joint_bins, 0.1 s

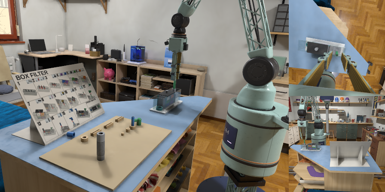R joints 47 16 135 -2 29 -10, 362 -360 184, -1 -2 -100, -57 -82 2, 42. Torso joints 31. Base. Camera 751 1014 465, -14 -95 -29, -99 13 6

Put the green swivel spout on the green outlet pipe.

121 126 129 128 129 130 60 128 128 128 128
